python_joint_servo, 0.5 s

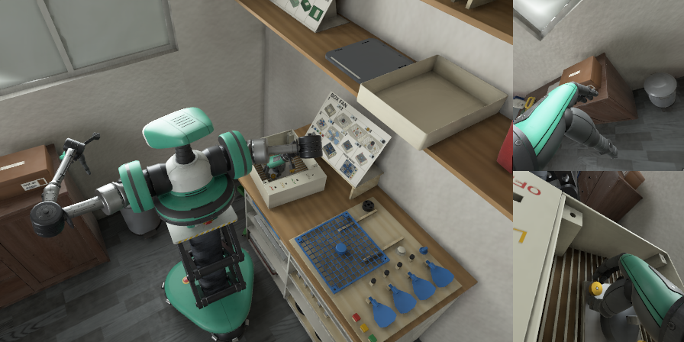R joints 74 120 -116 109 138 -47 -113, 170 -461 812, 1 0 -100, 46 89 1, 31, tips 14 23 124, 24 70 126, 6 69 125, -10 40 64, -22 40 58. L joints 65 113 -49 136 77 -69 58, 364 405 1096, 0 0 -100, -91 -42 0, 96, tips 15 12 123, 21 -106 124, 4 -106 125, -13 -107 122, -28 -104 102. Torso joints 289. Base. Camera -955 154 2271, 61 -28 -74, -42 -91 -1
right.servo_j([1.293, 2.089, -2.033, 1.899, 2.416, -0.817, -1.967])
right.gripper.move(0.031)
right.move_thumb(0.014, 0.023, 0.124)
right.move_index(0.024, 0.070, 0.126)
right.move_middle(0.006, 0.069, 0.125)
right.move_ring(-0.010, 0.040, 0.064)
right.move_little(-0.022, 0.040, 0.058)
left.servo_j([1.135, 1.980, -0.847, 2.376, 1.347, -1.211, 1.004])
left.gripper.move(0.096)
left.move_thumb(0.015, 0.012, 0.123)
left.move_index(0.021, -0.106, 0.124)
left.move_middle(0.004, -0.106, 0.125)
left.move_ring(-0.013, -0.107, 0.122)
left.move_little(-0.028, -0.104, 0.102)
torso.move(0.289)
base.move(0.000, 0.000, 0.000)

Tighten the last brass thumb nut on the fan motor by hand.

right.servo_j([1.234, 1.804, -1.857, 1.811, 2.023, -1.321, -2.440])
right.move_middle(0.006, 0.069, 0.126)
right.move_ring(-0.010, 0.040, 0.065)
right.move_little(-0.021, 0.039, 0.059)
